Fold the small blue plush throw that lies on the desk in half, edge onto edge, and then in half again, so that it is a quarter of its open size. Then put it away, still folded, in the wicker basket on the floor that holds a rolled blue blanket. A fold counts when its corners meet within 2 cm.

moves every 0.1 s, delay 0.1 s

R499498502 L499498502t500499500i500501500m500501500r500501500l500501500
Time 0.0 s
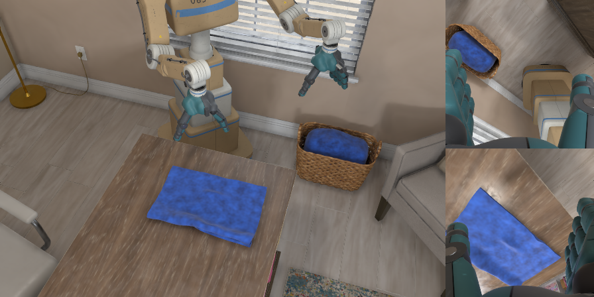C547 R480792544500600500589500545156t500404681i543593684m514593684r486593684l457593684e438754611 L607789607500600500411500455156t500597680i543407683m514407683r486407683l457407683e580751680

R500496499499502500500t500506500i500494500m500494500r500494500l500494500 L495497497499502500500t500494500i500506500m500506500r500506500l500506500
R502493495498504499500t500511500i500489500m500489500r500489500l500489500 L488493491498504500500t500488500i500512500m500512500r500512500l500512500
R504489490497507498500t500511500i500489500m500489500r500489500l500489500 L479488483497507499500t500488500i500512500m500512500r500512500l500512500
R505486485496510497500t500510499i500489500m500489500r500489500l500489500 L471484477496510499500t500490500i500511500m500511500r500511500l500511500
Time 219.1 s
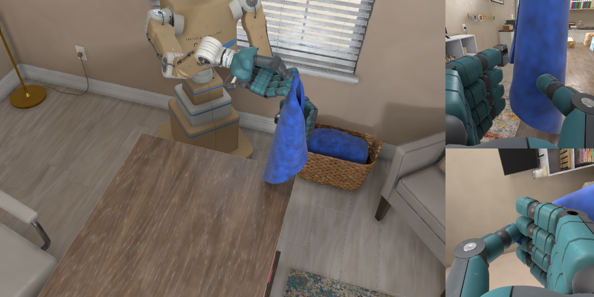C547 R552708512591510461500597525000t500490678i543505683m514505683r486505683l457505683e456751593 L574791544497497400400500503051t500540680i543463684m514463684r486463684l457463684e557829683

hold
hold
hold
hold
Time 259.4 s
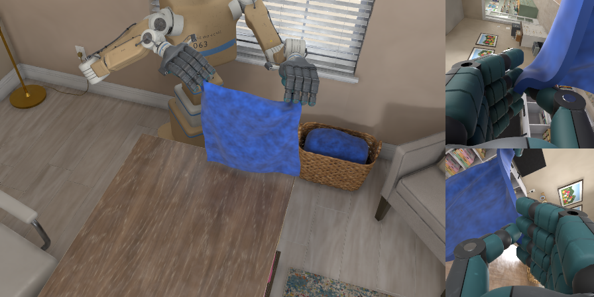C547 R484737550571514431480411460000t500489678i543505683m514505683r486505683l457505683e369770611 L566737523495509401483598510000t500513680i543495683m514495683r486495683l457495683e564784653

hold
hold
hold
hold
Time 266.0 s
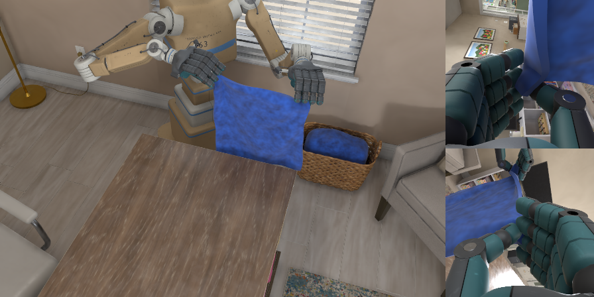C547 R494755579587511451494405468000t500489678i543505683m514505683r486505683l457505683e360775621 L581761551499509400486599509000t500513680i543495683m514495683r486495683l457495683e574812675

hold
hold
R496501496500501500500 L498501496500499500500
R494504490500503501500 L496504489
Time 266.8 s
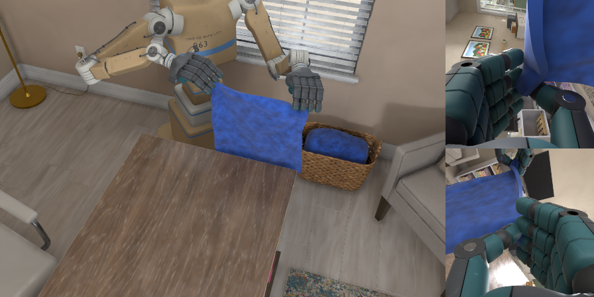C547 R491760570583513445493406467000t500489678i543505683m514505683r486505683l457505683e361780621 L578765542500511401486598511000t500513680i543495683m514495683r486495683l457495683e569811670

R491505484500506502500 L494506484501499499500
R492505484500506502500 L494506483
R493503484501505502500 L494503482501500499500
R492503483501505502500 L494503483
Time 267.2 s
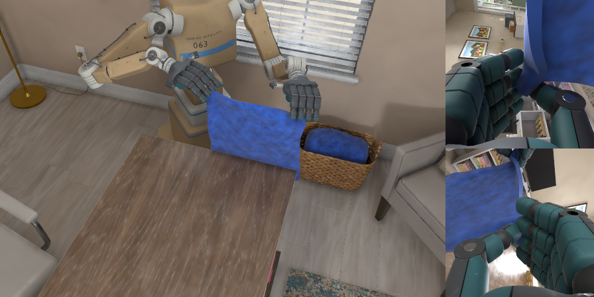C547 R488763562578516439493406467000t500489678i543505683m514505683r486505683l457505683e363784621 L575768533501513401487598512000t500513680i543495683m514495683r486495683l457495683e564808666

R492502483500505502500 L494502483501499499500
R492502483500506502500 L494503483
R493502483500505502500 L494502482500499499500
R493503483500505502500 L494504482
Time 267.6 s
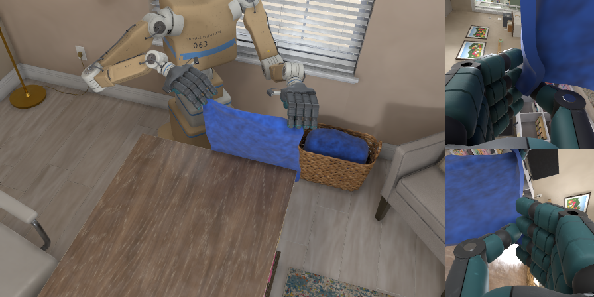C547 R485765554572519434494406467000t500489678i543505683m514505683r486505683l457505683e366788619 L572770525502514401488598513000t500513680i543495683m514495683r486495683l457495683e561804661

R493504483500505502500 L494504483500499499500
R493505483500505502500 L494506484501499499500
R494506484501505502500 L494506485
R494507485501504502500 L495507485501499499500
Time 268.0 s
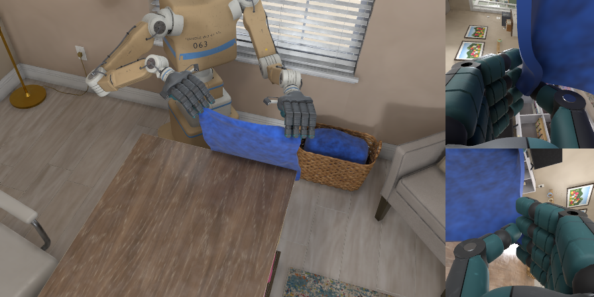C547 R482768545567522429494406466000t500489678i543505683m514505683r486505683l457505683e370793618 L569774516503515401489598514000t500513680i543495683m514495683r486495683l457495683e557799657

R494508485500504502500 L496509485
R493509485500504502500 L494509486
R494510486500503501500 L494510486501499500500
R494510486500503501500 L495509486
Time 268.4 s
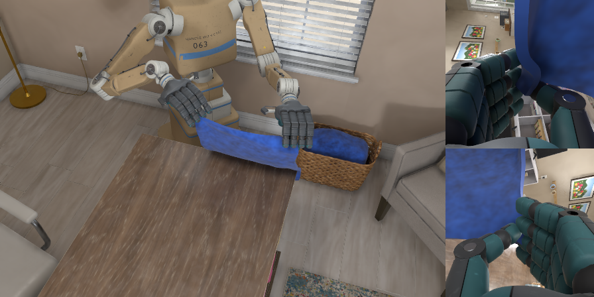C547 R479773538563524426495406466000t500489678i543505683m514505683r486505683l457505683e373798618 L567778508504516401490598515000t500513680i543495683m514495683r486495683l457495683e554793653

R494510486500504502500 L495510487501499499500
R495508487500504502500 L496509489501499499500
R496506489 L496507491
R497505492500502501500 L496505495501499500500
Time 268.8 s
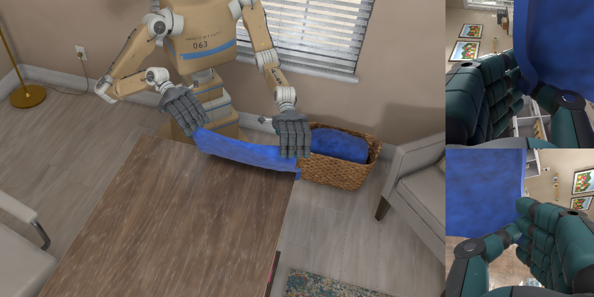C547 R477778531559525424496406465000t500489678i543505683m514505683r486505683l457505683e377802618 L565783502505517402490598516000t500513680i543495683m514495683r486495683l457495683e552785649

R498502497 L497501500
L499498503
hold
hold
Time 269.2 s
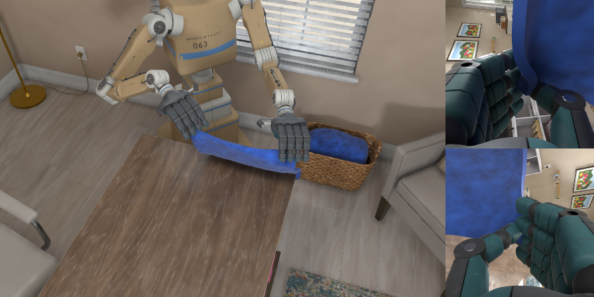C547 R477779530558526423496406465000t500489678i543505683m514505683r486505683l457505683e378803618 L564784501506518402490598517000t500513680i543495683m514495683r486495683l457495683e551783649

hold
hold
R499498501 L499497505
R499497501 L498497506
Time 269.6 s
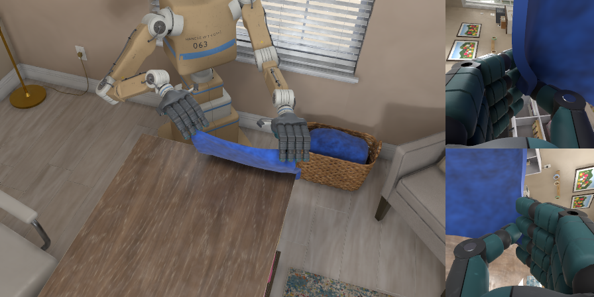C547 R477779530558526423496406465000t500489678i543505683m514505683r486505683l457505683e378803618 L564784501506518402490598517000t500513680i543495683m514495683r486495683l457495683e551783649

R499497501
hold
hold
hold
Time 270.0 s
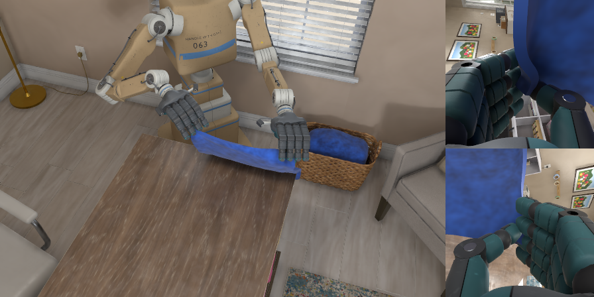C547 R476779530558526423496406465000t500489678i543505683m514505683r486505683l457505683e378803618 L564784501506518402490598517000t500513680i543495683m514495683r486495683l457495683e551784649

hold
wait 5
R500493501 L499494504
R499488500 L499490503
R499486500 L499487502500499500500
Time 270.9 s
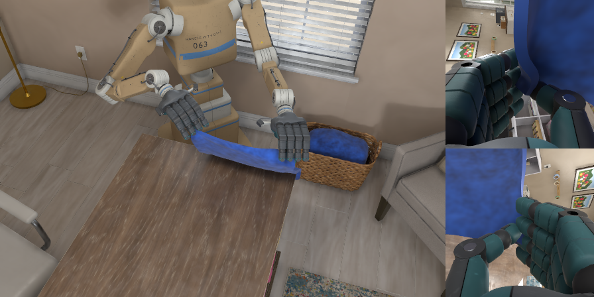C547 R477778529558526423496406465000t500489678i543505683m514505683r486505683l457505683e377801617 L564783501506518402490598517000t500513680i543495683m514495683r486495683l457495683e551783649

R499486500 L499488502
R499487500 L498488502499499500500
R499488500 L499490503
R499491501 L498493504
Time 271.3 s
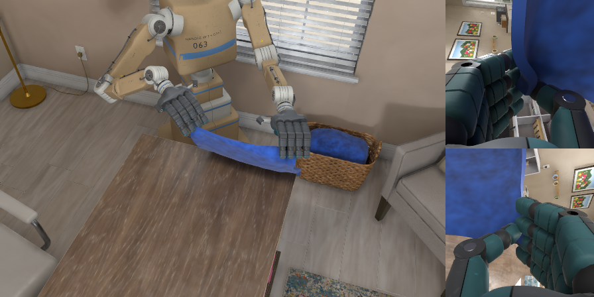C547 R476773529558526423496406465000t500489678i543505683m514505683r486505683l457505683e377798615 L564779500507517402490598516000t500513680i543495683m514495683r486495683l457495683e550780648

R500496502 L499496504
R500504502 L499503505500499499500
R500511502 L500510505
R499513501499500501500 L500514505501500500500
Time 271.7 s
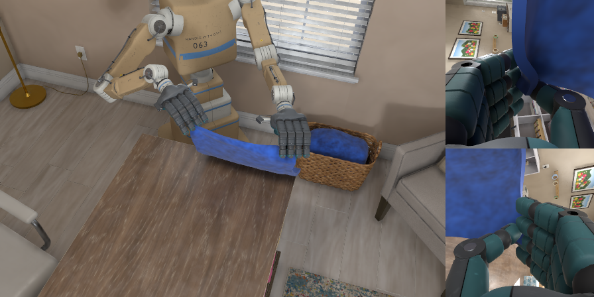C547 R476773529558526423496406465000t500489678i543505683m514505683r486505683l457505683e377799616 L564780500508517402490598517000t500513680i543495683m514495683r486495683l457495683e550781648

R500512501 L500513505
R500513502 L499512505500500499500
R500513502499500500500 L499513505500499499500
R500512502499500501500 L499512506
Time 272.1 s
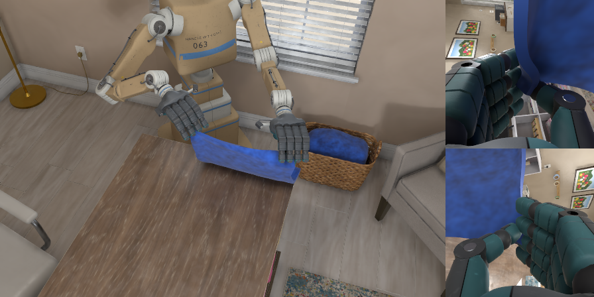C547 R476780528558526423497406466000t500489678i543505683m514505683r486505683l457505683e378804619 L564787500508518402491598517000t500513680i543495683m514495683r486495683l457495683e549783648

R499513502 L499512506501500500500
R500512502499500501500 L500512505
R500511502 L500510505
R500506502 L499506505
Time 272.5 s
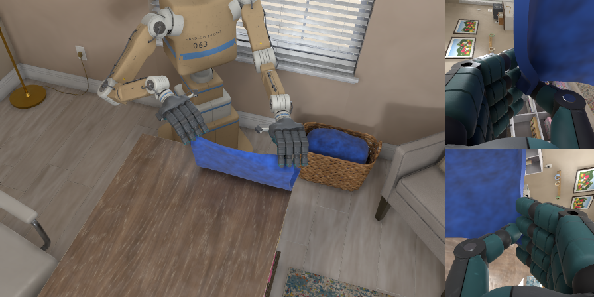C547 R476787529558526423498406467000t500489678i543505683m514505683r486505683l457505683e379809622 L564793501509519402491598518000t500513680i543495683m514495683r486495683l457495683e549785649

hold
L499497505500500499500
L499497505
hold
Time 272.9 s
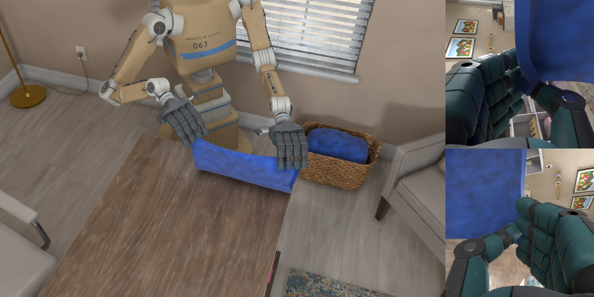C547 R476788529558526423498406467000t500489678i543505683m514505683r486505683l457505683e379810622 L564794501509519402492598518000t500513680i543495683m514495683r486495683l457495683e549786649

hold
hold
hold
hold
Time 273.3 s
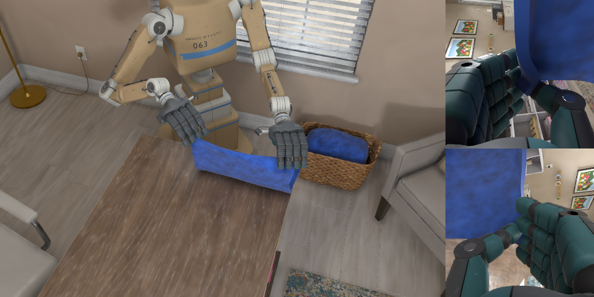C547 R476788529558526423498406467000t500489678i543505683m514505683r486505683l457505683e379810622 L564794501509519402492598518000t500513680i543495683m514495683r486495683l457495683e549785649

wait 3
R500498503 L500498506
R502500508499499501500 L502500510501500500500
R504503514 L504502515501501500500
R505505517500498501500 L505504518501502500500
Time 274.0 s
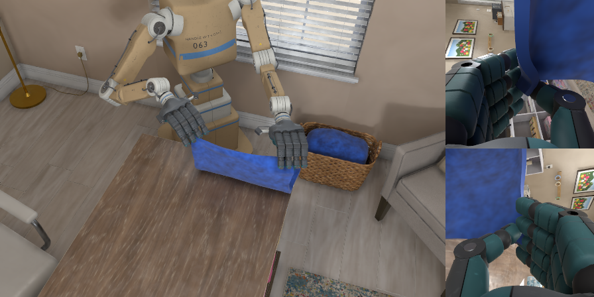C547 R477788530558526423499405468000t500489678i543505683m514505683r486505683l457505683e379811623 L565795502509520402492598519000t500513680i543495683m514495683r486495683l457495683e550790651

R506505519500498501500 L505504518502503500500
R507505519500498501500 L505504517502503500500
R507505519500498501500 L506505516502503500500
R506505518499498502500 L506506516
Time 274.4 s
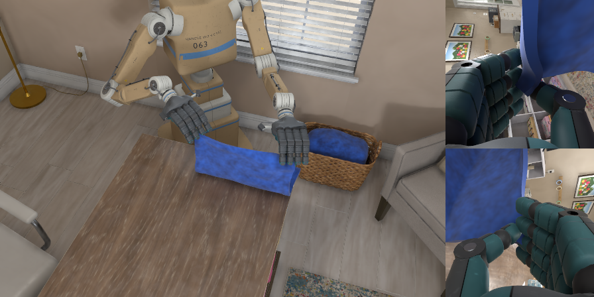C547 R480792538560527425501405467000t500489678i543505683m514505683r486505683l457505683e380815626 L567797509505522403492597522000t500513680i543495683m514495683r486495683l457495683e553799656

R506506518500498502500 L506506517501502500500
R506507518500498501500 L506507517502503500500
R506507517500498501500 L506507516502503500500
R506508517500498502500 L506508516502503500500
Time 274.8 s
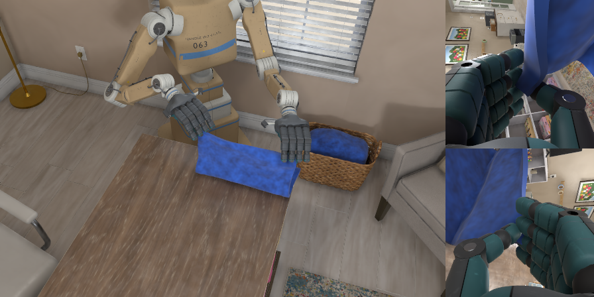C547 R482795545562528426504405468000t500489678i543505683m514505683r486505683l457505683e382821631 L570801516502525403493597525000t500513680i543495683m514495683r486495683l457495683e555805660

R506509517 L506509516502503500500
R506509517500499501500 L506509516502504500500
R506509516500498502500 L505509515502504500500
R505510516 L506509515502503500500
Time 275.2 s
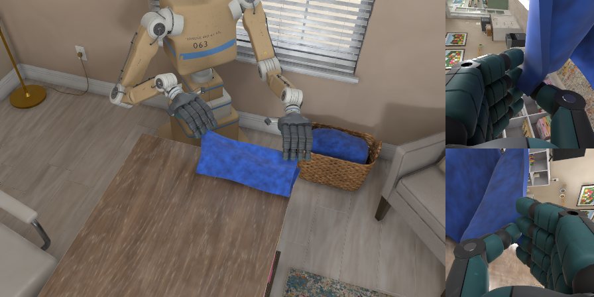C547 R485800552562529428507406468000t500489678i543505683m514505683r486505683l457505683e387828636 L572806522497528404494596528000t500513680i543495683m514495683r486495683l457495683e559810665

R505510516501498501500 L506510515502503500500
R506510516501498501500 L505510514502503500500
R506511515500498502500 L505510514502503500500
R505512514500497502500 L505510513502503500500
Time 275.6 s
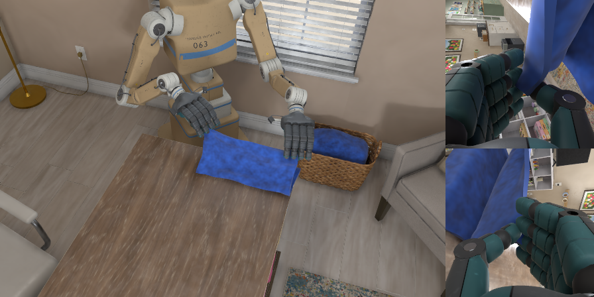C547 R488805559564531429510406467000t500489678i543505683m514505683r486505683l457505683e392835644 L575811528493531405496595531000t500513680i543495683m514495683r486495683l457495683e561814669

R505513514501497501500 L505511513502503500500
R505512514501497501500 L504511512501503500500
R504512513501497501500 L505510512501503500500
R504510511501497501500 L505509510501503500500
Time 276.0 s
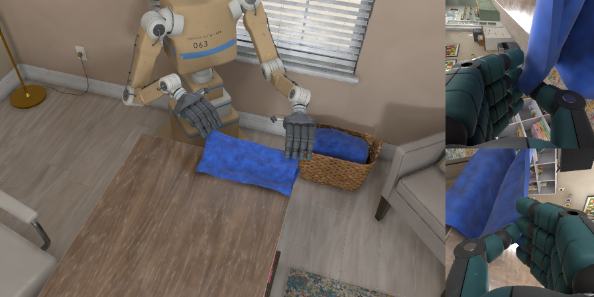C547 R490811564566533432513406467000t500489678i543505683m514505683r486505683l457505683e396840652 L577816533489533406497594533000t500513680i543495683m514495683r486495683l457495683e564817673

R503508509501498501500 L503506508501503500500
R502504506501499501500 L501503505
hold
R500498501
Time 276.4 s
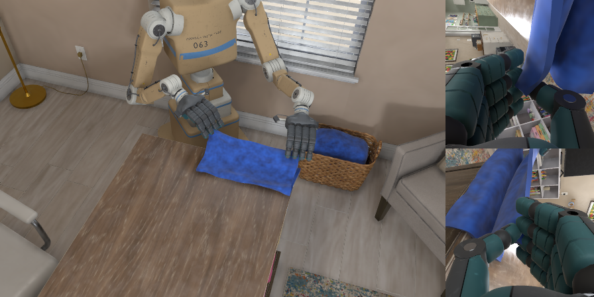C547 R491815567567534434514407466000t500489678i543505683m514505683r486505683l457505683e398841655 L578819535486534407498594535000t500513680i543495683m514495683r486495683l457495683e565818674

hold
hold
hold
L500498501
R501499501 L501498500
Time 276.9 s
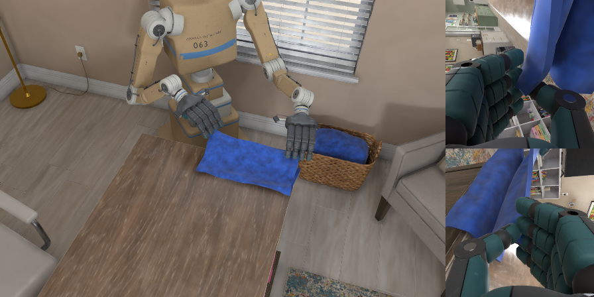C547 R491815567567535434514407466000t500489678i543505683m514505683r486505683l457505683e397841654 L578819535486534407498594535000t500513680i543495683m514495683r486495683l457495683e565817674

hold
hold
hold
R498490497499500499500 L498491499500499500500
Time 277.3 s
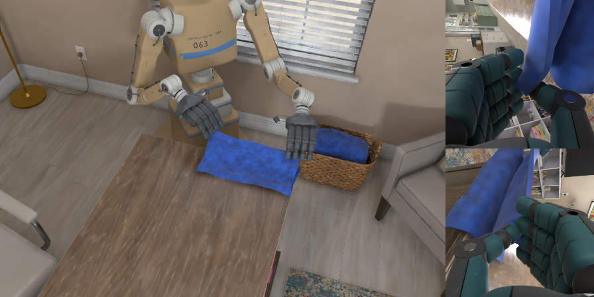C547 R491815567567535434514407466000t500489678i543505683m514505683r486505683l457505683e398841655 L578819535486534407498594535000t500513680i543495683m514495683r486495683l457495683e565817674

R497482493499501499500 L497483495499498500500
R495475490500502499500 L496475490498497500500
R495471488500502498500 L496473489497497500500
R495468486500502497500 L495470488497497500500
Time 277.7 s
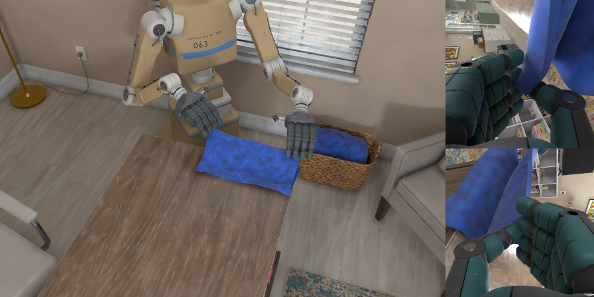C547 R489807563566533433512407466000t500489678i543505683m514505683r486505683l457505683e391834643 L577812531489532406497594533000t500513680i543495683m514495683r486495683l457495683e564814670

R494468485499502497500 L495469489497496500500
R494468486499502498500 L495468488497496500500
R494467486499503498500 L496469488497496500500
R494467486499503497500 L496469488497496500500
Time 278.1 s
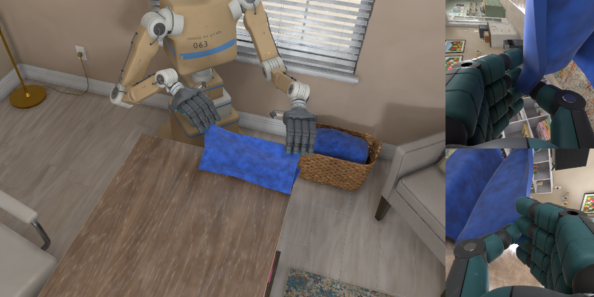C547 R487794556566531431508406466000t500489678i543505683m514505683r486505683l457505683e383821629 L575799525494528404495596529000t500513680i543495683m514495683r486495683l457495683e562808664

R494468485499503497500 L495470488497496500500
R493469484499502498500 L494470486497496500500
R493470482499502498500 L494472484497496500500
R492473480500503498500 L493474482497496500500
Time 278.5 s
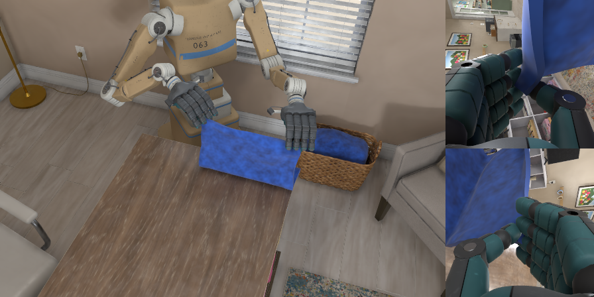C547 R484781548564528428503406466000t500489678i543505683m514505683r486505683l457505683e378807620 L572787518499525403493597525000t500513680i543495683m514495683r486495683l457495683e559800658

R492474479499503498500 L492476481497496501500
R492477481499503498500 L493477483497496501500
R493481484499503498500 L495480486497496500500
R495484488 L496484490498497500500
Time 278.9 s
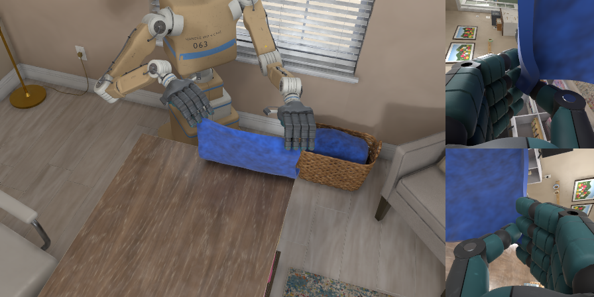C547 R481772539562526426499406466000t500489678i543505683m514505683r486505683l457505683e377798615 L569778509505521402491597520000t500513680i543495683m514495683r486495683l457495683e556789652

R496487491499502499500 L497488493498498500500
R496488493 L497489494498498500500
R496489493499502499500 L497490495499498500500
R496489493 L496489495499498500500
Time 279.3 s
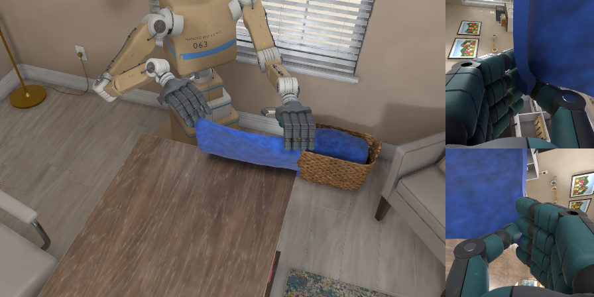C547 R479767534560525424497406466000t500489678i543505683m514505683r486505683l457505683e377794613 L568773504508519402490598518000t500513680i543495683m514495683r486495683l457495683e553783649

R497490494500501499500 L498490496
R498493497 L499493499499499500500
R499498500 L500498502
R500505501499501501500 L499506503
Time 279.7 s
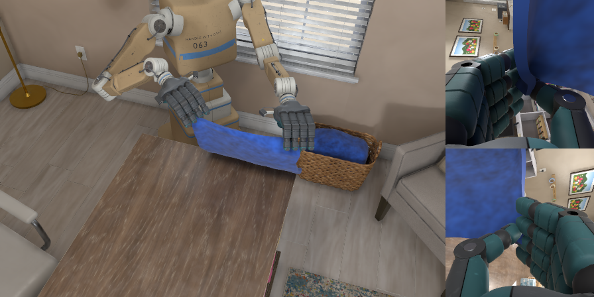C547 R478765531560525424496406466000t500489678i543505683m514505683r486505683l457505683e377793612 L567771502510518402490598517000t500513680i543495683m514495683r486495683l457495683e552779648

R499513500 L499513502
R499518498499500501500 L499519501500499499500
R498520497499500502500 L498520501
R498521499 L498521502500499499500
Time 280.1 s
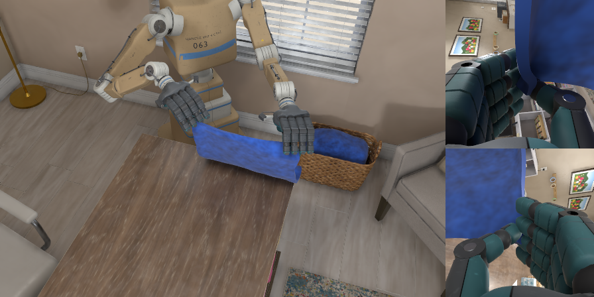C547 R478771530559525423497406467000t500489678i543505683m514505683r486505683l457505683e378799615 L566778501510518402491598517000t500513680i543495683m514495683r486495683l457495683e551781648

R499522500500501501500 L499522503
R500522501500501501500 L500521504501499500500
R500521502 L501521506
R500521504 L500520507501499500500
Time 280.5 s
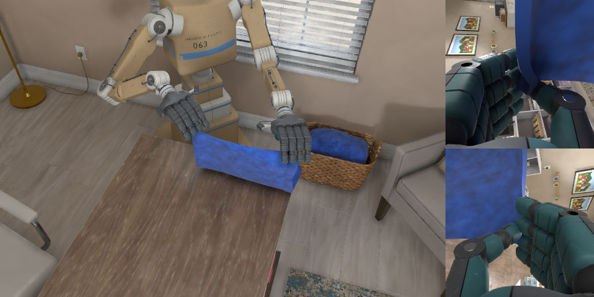C547 R477782529558526423499406467000t500489678i543505683m514505683r486505683l457505683e380807619 L566788500512518402491598517000t500513680i543495683m514495683r486495683l457495683e549783648

R500521505 L499520507502500500500
R502520508 L500518509
R504518512499499501500 L503517513502501500500
R505514517500498501500 L504513517502503500500
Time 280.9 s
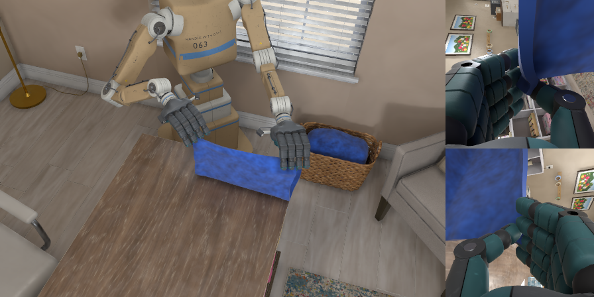C547 R478792531558526423499406467000t500489678i543505683m514505683r486505683l457505683e382815625 L567798502512521403491598520000t500513680i543495683m514495683r486495683l457495683e550789650

R506509521500498501500 L505508519501504500500
R506507522500498502500 L506507520501504501500
R507508522500497502500 L506506519501504501500
R507508521500497502500 L505506519502504500500
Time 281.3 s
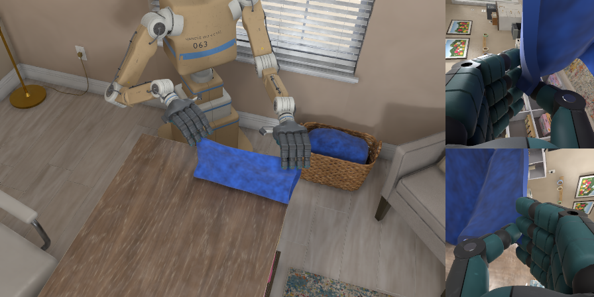C547 R481797539560527425502405468000t500489678i543505683m514505683r486505683l457505683e382821630 L569802509507523403491597522000t500513680i543495683m514495683r486495683l457495683e553799656

R507508521500498502500 L505507519502504500500
R506509521500498502500 L506508519502505500500
R506509521500498501500 L507509519502505500500
R506510521500498501500 L507509519502504500500
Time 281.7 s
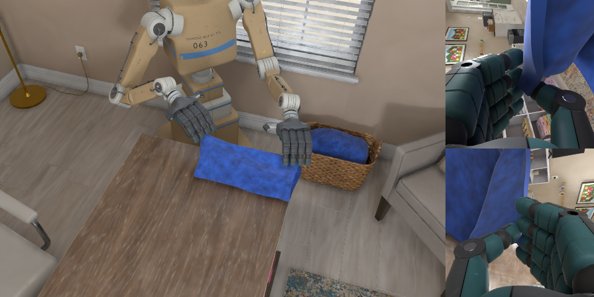C547 R484802548562529427506405468000t500489678i543505683m514505683r486505683l457505683e386827637 L572807517501526403493596526000t500513680i543495683m514495683r486495683l457495683e557807662

R507510521500498502500 L506509519502504500500
R506511520500498502500 L506509519502504500500
R507510520501498502500 L506510519503504500500
R506512519501497502500 L506511518503505500500
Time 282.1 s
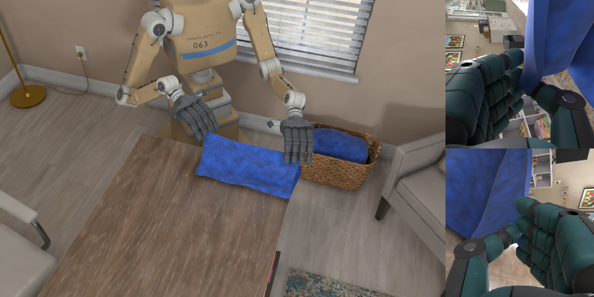C547 R486807557563530428509406468000t500489678i543505683m514505683r486505683l457505683e392835645 L575812524495529404495595530000t500513680i543495683m514495683r486495683l457495683e560813667

R506513518501497502500 L506511517502505500500
R505515517501496502500 L506511516502504500500
R504514516501496501500 L504512514502504500500
R503512513501496501500 L503510512502504500500
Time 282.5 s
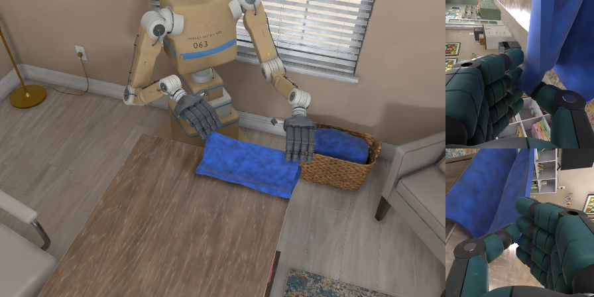C547 R489813564565533432513406467000t500489678i543505683m514505683r486505683l457505683e395840654 L577818531490533406497594533000t500513680i543495683m514495683r486495683l457495683e563816672

R503509510501497501500 L503507510501503500500
R502505506 L502503506
hold
hold
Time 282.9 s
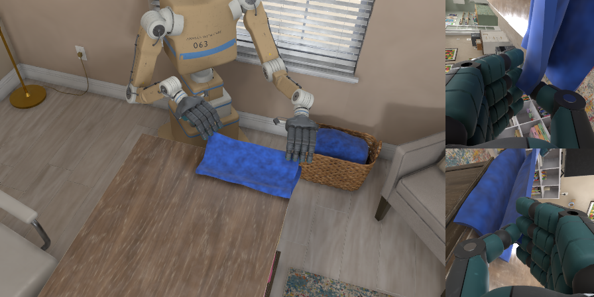C547 R490817567567534434514407467000t500489678i543505683m514505683r486505683l457505683e397842657 L578822534486534407498594534000t500513680i543495683m514495683r486495683l457495683e565817674

hold
hold
hold
R503503504 L503501503500502500500
